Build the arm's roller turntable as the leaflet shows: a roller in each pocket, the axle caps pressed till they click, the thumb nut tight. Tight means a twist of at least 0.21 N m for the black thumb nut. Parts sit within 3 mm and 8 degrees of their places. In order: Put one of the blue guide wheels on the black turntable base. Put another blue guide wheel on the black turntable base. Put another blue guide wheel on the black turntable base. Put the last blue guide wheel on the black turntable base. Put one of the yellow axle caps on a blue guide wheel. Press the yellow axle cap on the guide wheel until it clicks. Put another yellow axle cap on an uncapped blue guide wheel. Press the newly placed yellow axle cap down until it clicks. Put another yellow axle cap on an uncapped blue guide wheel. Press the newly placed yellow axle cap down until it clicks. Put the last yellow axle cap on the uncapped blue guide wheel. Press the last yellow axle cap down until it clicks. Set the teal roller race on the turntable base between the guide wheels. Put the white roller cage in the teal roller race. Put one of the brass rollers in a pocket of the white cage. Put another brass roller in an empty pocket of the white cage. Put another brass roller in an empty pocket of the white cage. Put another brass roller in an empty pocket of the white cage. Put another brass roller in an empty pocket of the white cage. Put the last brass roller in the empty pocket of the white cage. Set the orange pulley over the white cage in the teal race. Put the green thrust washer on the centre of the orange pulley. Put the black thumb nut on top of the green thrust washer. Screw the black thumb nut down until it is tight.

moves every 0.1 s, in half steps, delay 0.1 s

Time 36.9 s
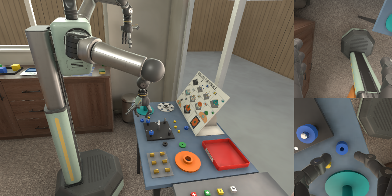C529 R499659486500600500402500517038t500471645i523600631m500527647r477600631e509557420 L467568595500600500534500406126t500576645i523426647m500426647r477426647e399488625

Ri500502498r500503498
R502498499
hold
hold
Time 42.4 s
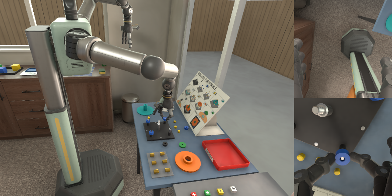C529 R537656478500600500436500577021t500479644i523579645m500518646r477579645e509554418 L467568595500600500534500406126t500576645i523426647m500426647r477426647e399488625

R498508501
R498506501
hold
hold
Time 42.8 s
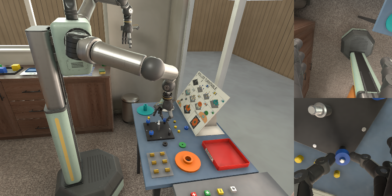C529 R537658478500600500436500577021t500479644i523579645m500518646r477579645e509555418 L467568595500600500534500406126t500576645i523426647m500426647r477426647e399488625

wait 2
Rt500505499m500493498r500499500
Rt500502500m500498500
Rt500499500m500501500r500501500
Rr500501500
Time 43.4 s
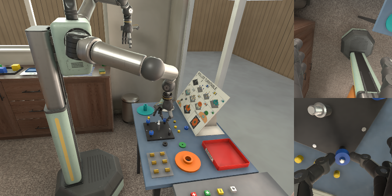C529 R537658478500600500436500577022t500478645i523579645m500518646r477577645e509555418 L467568595500600500534500406126t500576645i523426647m500426647r477426647e399488625

Rt500499500m500501500
R499494498500502500500t500499500
R507470497500504500500t500497500m500503500
R520450495500510500500t500494500i500508496m500506500r500508496
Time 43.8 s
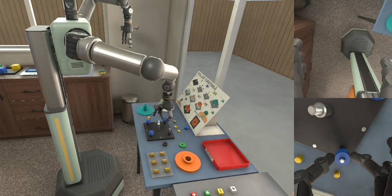C529 R537657478500600500436500577025t500477645i523579645m500520647r477579645e509554417 L467568595500600500534500406126t500576645i523426647m500426647r477426647e399488625

R548466488500522500500t500495500i500515491m500507500r500514492
R573492481500532500500i500516490r500517489
R583508480500536500500i500515490m500503500r500515489
R586514481500536500500i500511492m500501500r500511492
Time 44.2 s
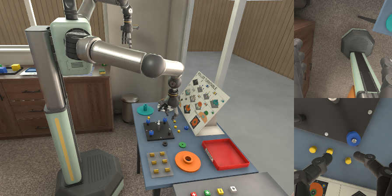C529 R549651475499600500452500587037t500472645i523593637m500527647r477593637e510553421 L467568595500600500534500406126t500576645i523426647m500426647r477426647e399488625

R585516479499538498500r500507494
R579516480499536498500i500504497
R561520484499528498500
R541524489499518498500
